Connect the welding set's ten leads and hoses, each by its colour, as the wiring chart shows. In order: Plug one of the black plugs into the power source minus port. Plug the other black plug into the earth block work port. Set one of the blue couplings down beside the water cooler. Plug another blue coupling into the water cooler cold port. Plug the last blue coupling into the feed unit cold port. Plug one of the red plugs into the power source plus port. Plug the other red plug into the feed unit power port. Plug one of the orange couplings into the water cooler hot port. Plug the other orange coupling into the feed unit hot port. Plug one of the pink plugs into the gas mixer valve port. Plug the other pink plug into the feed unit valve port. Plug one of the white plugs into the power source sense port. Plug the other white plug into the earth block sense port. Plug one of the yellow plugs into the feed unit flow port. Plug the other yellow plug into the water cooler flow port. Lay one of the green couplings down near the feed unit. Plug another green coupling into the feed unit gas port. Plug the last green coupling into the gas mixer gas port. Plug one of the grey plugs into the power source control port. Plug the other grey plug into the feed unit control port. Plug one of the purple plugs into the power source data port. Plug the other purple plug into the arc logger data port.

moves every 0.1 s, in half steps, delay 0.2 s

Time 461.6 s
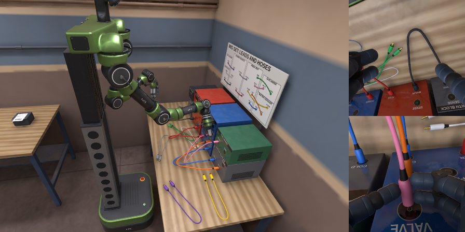C534 R570716512516599503480500598009t500486628i512512630m488513630e484655483 L469695618520598495524500597071t500544644i512457645m488457645e397669544

Rt500515490
Rt500514492
hold
hold
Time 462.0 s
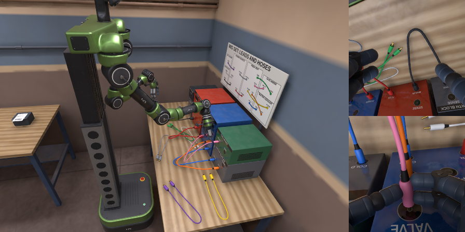C534 R570716512516599503480500598007t500488627i512512630m488512630e484655483 L469695618520598495524500597071t500544644i512457645m488457645e397669544

hold
R500498500500500502500
R500496500498500504500
R502496500498502508500
R504496500498502508500
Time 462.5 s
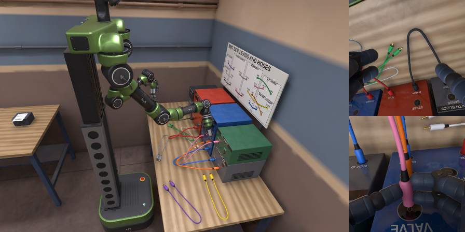C534 R570716512515599503481500598007t500488627i512512630m488512630e484654484 L469695618520598495524500597071t500544644i512457645m488457645e397669544

hold
R506496500
R506498500
hold
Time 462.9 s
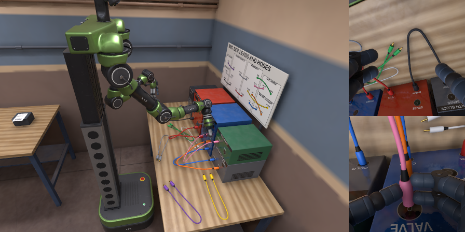C534 R571716512511599502481500598007t500488627i512512630m488512630e487652485 L468695618520598495524500597071t500544644i512457645m488457645e397669544

R506498500
R506498500
R506498500
R506498500
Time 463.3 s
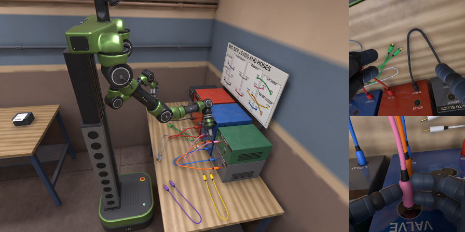C534 R571716512511599502481500598007t500488627i512512630m488512630e488652485 L469695618520598495524500597071t500544644i512457645m488457645e397669544

R506498500
R508498502
hold
R510498501
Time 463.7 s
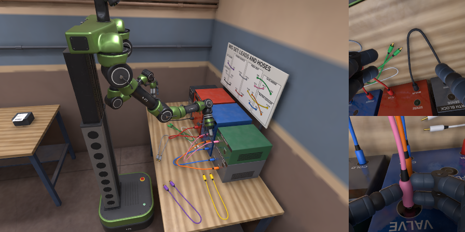C534 R572716512511599502481500598007t500488627i512512630m488512630e488651485 L468695618520598495524500597071t500544644i512457645m488457645e397669544

hold
R510498501t500513492i500487492
R512498501
hold
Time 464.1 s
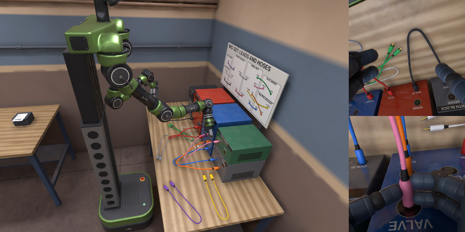C534 R572716512511599502481500598007t500488627i512512630m488512629e489651485 L468695618520598495524500597071t500544644i512457645m488457645e397669544

R514498501
hold
R516498501
hold
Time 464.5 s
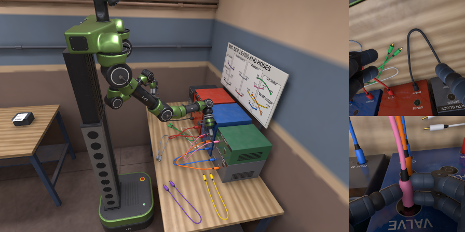C534 R572716512511599502481500598007t500488627i512512630m488512629e489650486 L468695618520598495524500597071t500544644i512457645m488457645e397669544

Rt500514491i500488494m500488494
hold
hold
hold
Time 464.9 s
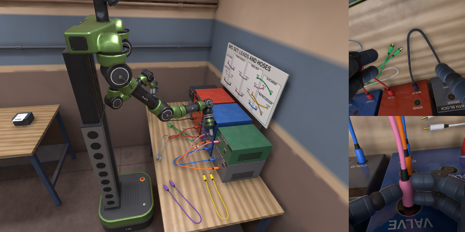C534 R572716512511599502481500598007t500488627i512512630m488512629e489650486 L468695618520598495524500597071t500544644i512457645m488457645e397669544

R516498503
R518498503
hold
R520498503
hold
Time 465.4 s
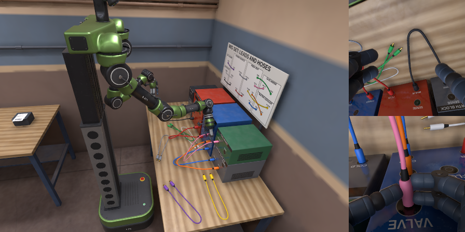C534 R573716512511599502481500598007t500488627i512512630m488512629e490649486 L468695618520598495524500597071t500544644i512457645m488457645e397669544

R516498501
hold
hold
hold
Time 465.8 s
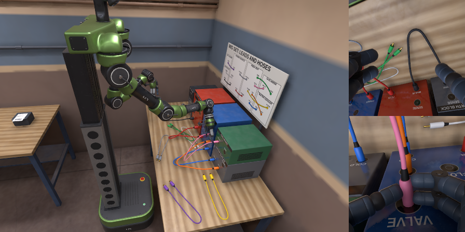C534 R573716512511599502481500598007t500488627i512512630m488512629e491649486 L468695618520598495524500597071t500544644i512457645m488457645e397669544

hold
R514498501
R512498501
R510498499
R506498500
R504498500
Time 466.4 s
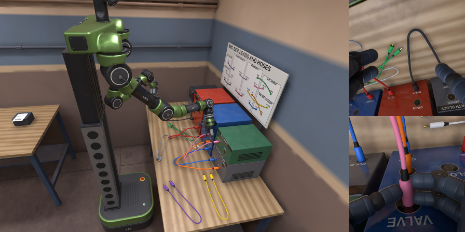C534 R573716512511599502481500598007t500488627i512512630m488512629e490649486 L468695618520598495524500597071t500544644i512457645m488457645e397669544

R502498500
R500498498
R498498498
R496498498
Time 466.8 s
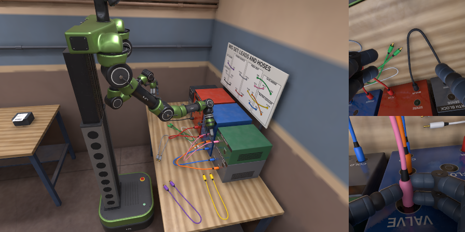C534 R573716512511599502481500598007t500488627i512512630m488512629e490650486 L469695618520598495524500597071t500544644i512457645m488457645e397669544

hold
R494498498
hold
hold
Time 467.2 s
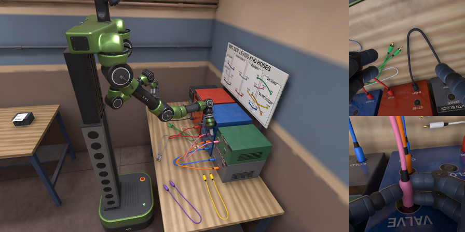C534 R573716512511599502481500598007t500488627i512512630m488512630e489651485 L469695618520598495524500597071t500544644i512457645m488457645e397669544

R496498498
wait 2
Rt500507496i500493497m500494497
Rt500499500i500499500m500499500
Rt500498500i500501500m500501500
Rt500498500i500503500m500503500
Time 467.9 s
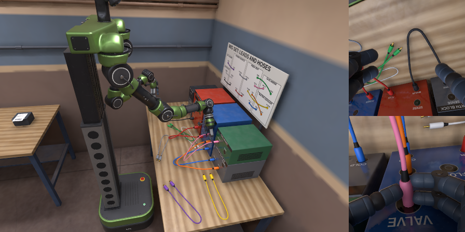C534 R573716512511599502481500598009t500486628i512512631m488513630e489651485 L469695618520598495524500597071t500544644i512457645m488457645e397669544

Rt500497499i500504499m500504499
hold
Ri500502500m500502500
Rt500499501i500503501m500502501
Rt500498502
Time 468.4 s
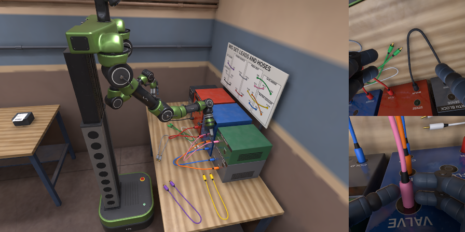C534 R573716512511599502481500598016t500483627i512516630m488517629e489651485 L469695618520598495524500597071t500544644i512457645m488457645e397669544

hold
Ri500501500
Rt500499501
Rm500501500
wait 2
R494490498t500499500
R488480497500500498500t500497500i500503500m500503500
R478462493500498496500
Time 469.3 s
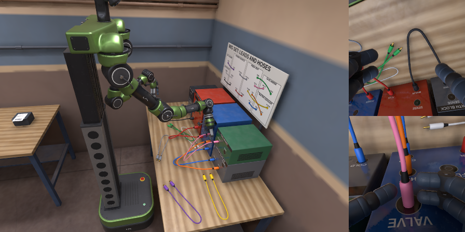C534 R573716512511599502481500598021t500481629i512518631m488519630e489651485 L469695618520598495524500597071t500544644i512457645m488457645e397669544

R467446490502494494500t500496500i500504500m500504500
R455434478502488494500t500492500i500508500m500508500
R440430463502480494500t500496500i500504500m500504500
R429434450502474492500t500490502i500511502m500511502
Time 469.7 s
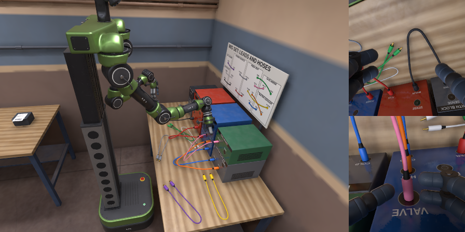C534 R569709511514599503479500598030t500476630i512523631m488523630e483656482 L469695618520598495524500597071t500544644i512457645m488457645e397669544

R424440438502468492500t500497500i500504500m500503500
R422452428502466492500t500489507i500511507m500511507
R425464420504464494500t500494506i500503503m500503503
R429480412504464494500t500490509i500509509m500510509
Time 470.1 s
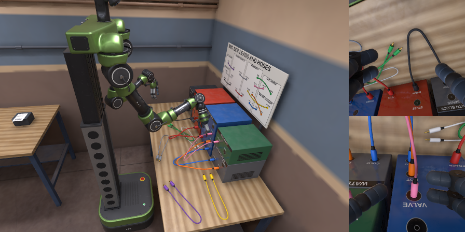C534 R558699503517598507464500593045t500468631i512531633m488531632e469665474 L469695618520598495524500597071t500544644i512457645m488457645e397669544

R433492408504464494500t500495505i500505505m500505505
R433498406504464494500t500492508i500511510m500511510
R433502404504464494500t500497504i500504505m500504505
R435504403504464494500t500490505i500510505m500510505
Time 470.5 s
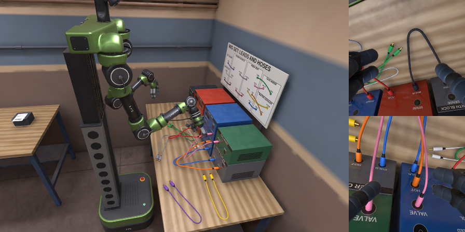C534 R547697488519597513446500584065t500458640i512541642m488541641e453671463 L469695618520598495524500597071t500544644i512457645m488457645e397669544

R435504405504464494500t500497502i500502502m500502502
R437504405504464494500t500490502i500510502m500510502
R437504405506466494500t500500501i500500501m500500501
R441504411506468494500t500492500i500508500m500508500
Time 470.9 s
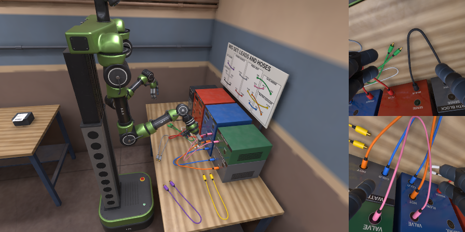C534 R537697473518596519430499571080t500451645i512548647m488548646e436673455 L469695618520598495524500597071t500544644i512457645m488457645e397669544

R448502421504472494500t500496500i500503500m500503500
R461502440504478496500t500487500i500512500m500512500
R472502458502484496500t500484500i500515500m500514500
R483500475t500481500i500515501m500515501
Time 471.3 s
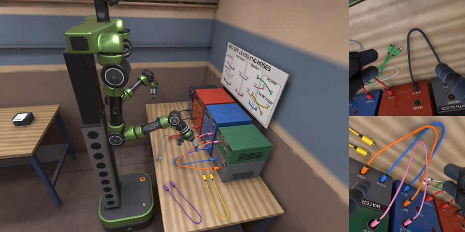C534 R528698460517595525419500559094t500444646i512555647m488555647e423672455 L469695618520598495524500597071t500544644i512457645m488457645e397669544

R491500488t500487500i500512500m500511500
Ri500508500m500508500
Ri500504499
hold
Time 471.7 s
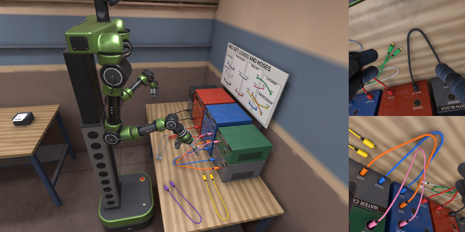C534 R527698457518595526417500555126t500425646i512574647m488574647e420671456 L469695618520598495524500597071t500544644i512457645m488457645e397669544

hold
L504502494500502500500t500499500m500501500
L511506485500506500500i500501500
L526512468502512500500t500495500i500503500m500504500
L539520454502520500500t500497497i500503497m500503497
L553526439502526498500t500496500i500503500m500503500
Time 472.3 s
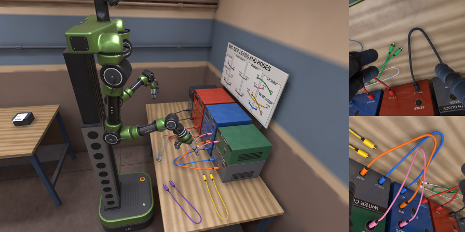C534 R527698457518595526417500555126t500425646i512574647m488574647e420671456 L470696616520598495527500596069t500543644i512458645m488458645e396669545

L555528437502526498500t500493499i500506500m500505500
L539520452502520498500t500500499i500500499m500500499
L521512473t500496499i500503499m500503499
L507504490t500494498i500504498m500505498
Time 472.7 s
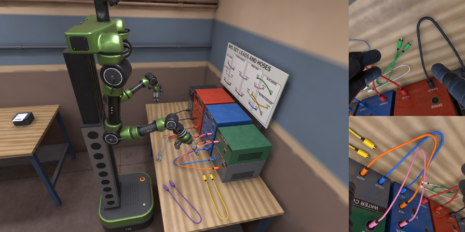C534 R527698457518595526417500555126t500425646i512574647m488574647e420671456 L479700607519598494539498592058t500537643i512463644m488462644e392668548

Lt500504500i500497500m500497500
Lt500505499i500497499m500496499
Lt500507499m500495499
Lt500504500i500497500m500497500
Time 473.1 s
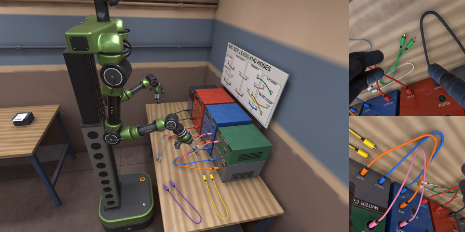C534 R527698457518595526417500555126t500425646i512574647m488574647e420671456 L480700605520598493541498591060t500538642i512462643m488462643e391668548

L506500498500502498500i500498500m500499500
L518502493500504498500t500499500i500499500
L539504486502510496500t500496499i500502499m500503499
L561506479504514496500t500497496i500503496m500503496
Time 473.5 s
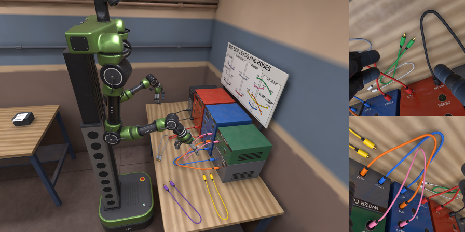C534 R527698457518595526417500555126t500425646i512574647m488574647e420671456 L481701605520598493542498591066t500542641i512459643m488459643e392669549

L582508467504520494500t500496500i500503500m500503500
L596512459504522494500t500499496i500502496m500502496
L599516448504524494500t500498500i500501500m500501500
L597520439504526494500t500493498i500505499m500505499
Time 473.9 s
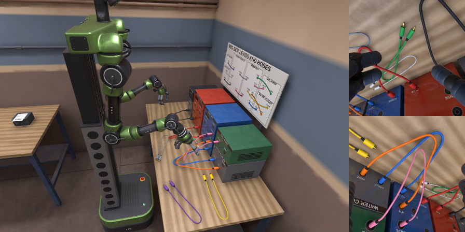C534 R527698457518595526417500555126t500425646i512574647m488574647e420671456 L492702601522597493550495586058t500538639i512462641m488462641e396670554

L590524427504526494500t500499498i500500499m500500499
L586528419502526496500t500495498i500504499m500504499
L579530413502526496500t500502496i500499496m500499496
L575532412500526496500t500499493i500502493m500502493
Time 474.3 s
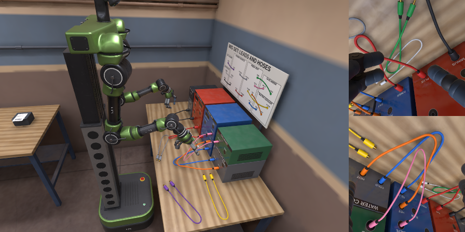C534 R527698457517595526417500555126t500425646i512574647m488574647e420671456 L508706590523597492562492578052t500534637i512465639m488465639e402672560

L573530412500524498500
L573530412500524498500t500498496i500503495m500503495
L573532412500522498500t500499500i500501500m500501500
L573534412500522498500t500494498i500504499m500504499
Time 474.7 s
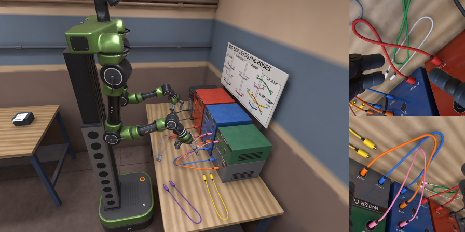C534 R527698457517595526417500555126t500425646i512574647m488574647e420671456 L520711576523597490572491569048t500533630i512468632m488468632e410673563

L571538408500520500500t500500499i500499500m500499500
L565542406500520502500t500495497i500503498m500503498
L559548407502518504500t500498500i500500499m500501499
L555550407502518506500t500496500i500503499m500503499
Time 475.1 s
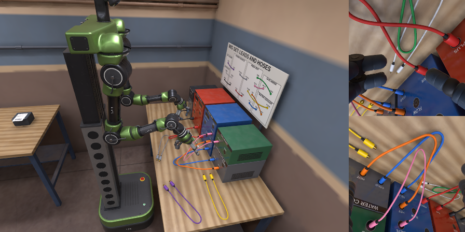C534 R527698457518595526417500555126t500425646i512574647m488574647e420671456 L532717562521597488579491560044t500530629i512469632m488469631e421673563

L551556407502518508500t500500501
L547560407503518510500t500496499i500505499m500505499
L545564409503516510500t500499500i500501500m500501500
L541568414503514510500t500494498i500504499m500504499
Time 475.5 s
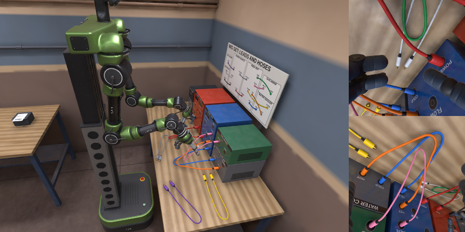C534 R527698457518595526417500555126t500425646i512574647m488574647e420671456 L541726547515598488585493552038t500527629i512472631m488472631e432671560

L540574422503512510500t500498501i500503500m500503500
L536580432502510508500t500497499i500503499m500503499
L529580448502508506500t500494497i500506498m500506498
L520576467t500499500i500501500m500501500
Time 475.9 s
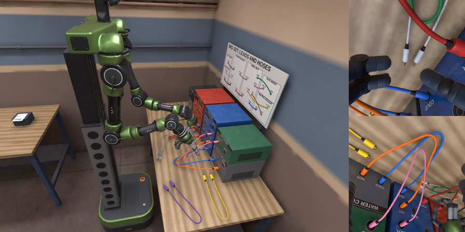C534 R527698457518595526417500555126t500425646i512574647m488574647e420671456 L548739534509599489589498546031t500523629i512476630m488476630e446667555

L513566481t500502502m500500501
L507556490500502502500
L504542494
L502530496
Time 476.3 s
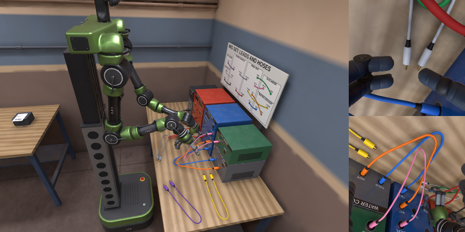C534 R527698457517595526417500555126t500425646i512574647m488574647e420671456 L551750529506599489590499544029t500523629i512477630m488477630e455663551

L502516498
hold
hold
hold
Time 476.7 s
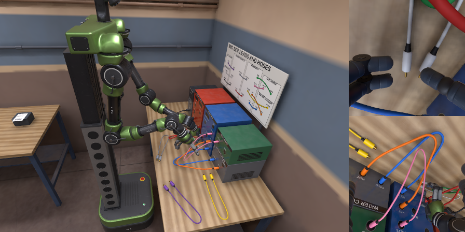C534 R527698457517595526417500555126t500425646i512574647m488574647e420671456 L552754529506599489590499543030t500524630i512477630m488477630e458661550

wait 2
L498500500t500499499
L498504500t500499500i500501501m500500501
L498508498500498502500i500500501m500500501
L498510498t500498499i500501499m500502499
L498510498t500499500i500502500m500503500
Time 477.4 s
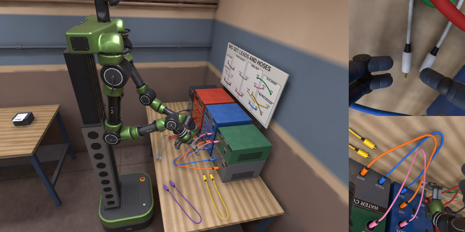C534 R527698457517595526417500555126t500425646i512574647m488574647e420671456 L552755529506599489590500543029t500523629i512477631m488477631e459661550

L498512498498498500500t500498499i500502499m500502499
L498512496t500499500i500503500m500502500
L498512496t500498499i500501499
L498512496500498500500t500499500i500501500
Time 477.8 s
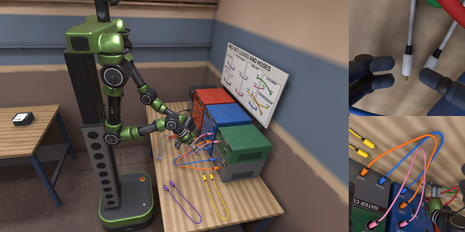C534 R527698457517595526417500555126t500425646i512574647m488574647e420671456 L552757528505599489590500544025t500521629i512479630m488479630e461660549

L498512498t500498500i500501500m500502500
L498514498t500501501i500499501m500500501
L498512500t500500501i500500501
L498512500t500501501
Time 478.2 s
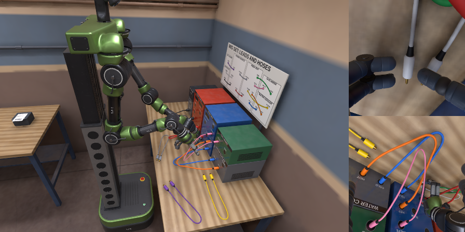C534 R527698457517595526417500555126t500425646i512574647m488574647e420671456 L552759527505599489589500545023t500520629i512480630m488481630e463658548

L498512502i500501500
L498512500
L498508502
L498506500
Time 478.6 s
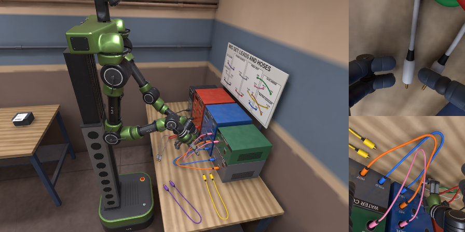C534 R527698457517595526417500555126t500425646i512574647m488574647e420671456 L552762527505599489589501545024t500521630i512480631m488480631e466656547

L496504502m500500499
L498504502
L498504502
L498504502
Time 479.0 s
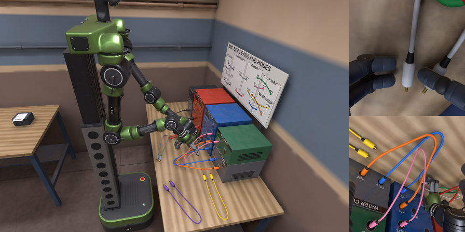C534 R527698457518595526417500555126t500425646i512574647m488574647e420671456 L552763527505599489589500545023t500520629i512480631m488480631e467655547

L498498500
hold
Lt500502501
hold
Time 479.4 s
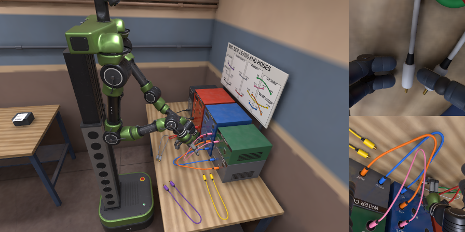C534 R527698457517595526417500555126t500425646i512574647m488574647e420671456 L552763527505599489589500545023t500520629i512480631m488480630e467655547

Lt500502501
hold
hold
hold
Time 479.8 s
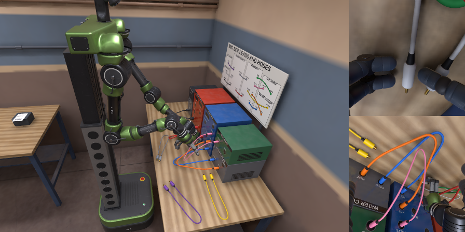C534 R527698457517595526417500555126t500425646i512574647m488574647e420671456 L552763527505599489589500545024t500521630i512480631m488480630e467655547

Lt500499500
L498498502t500499499
L500498504t500496498i500502499m500502499
L502500504t500495498i500504499m500503499
Lt500499500i500501500m500501500
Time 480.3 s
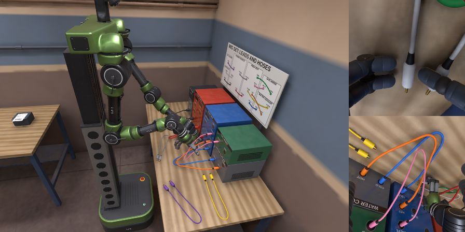C534 R527698457517595526417500555126t500425646i512574647m488574647e420671456 L552763527505599489589500545023t500521629i512480631m488480630e468655547

Lt500496501i500504501m500504501
Li500504501m500504501
Lt500496501
Lt500496500i500505500m500505500
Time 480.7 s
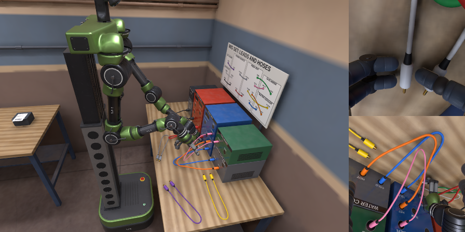C534 R527698457517595526417500555126t500425646i512574647m488574647e420671456 L553763528505599489589500545017t500517629i512483631m488483630e469654546

Lt500495500i500505500m500505500
Lt500501500i500500499m500505500
Lt500499499i500501499m500501499
Lt500497497i500503498m500502498
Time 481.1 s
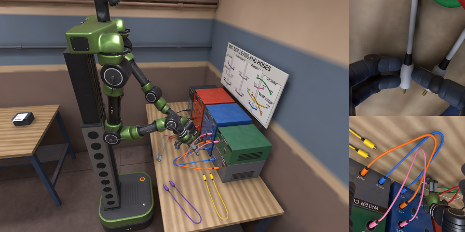C534 R527698457517595526417500555126t500425646i512574647m488574647e420671456 L552763528505599489589500545009t500513630i512487631m488487631e469654546

Lt500493496i500505498m500502498
hold
Lm500503498
hold
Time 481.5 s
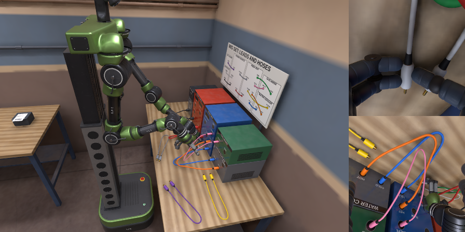C534 R527698457517595526417500555126t500425646i512574647m488574647e420671456 L552763528505599489589500545009t500513629i512487631m488488630e469654546

hold
Lt500496498
hold
L496496502
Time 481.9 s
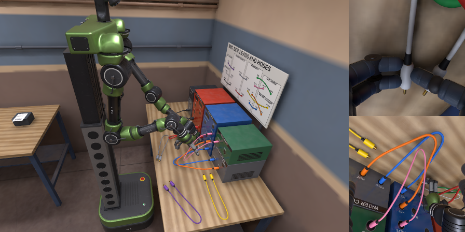C534 R527698457517595526417500555126t500425646i512574647m488574647e420671456 L552763528505599489589500545008t500513629i512487631m488488630e469654546

hold
hold
L498498502
hold
hold
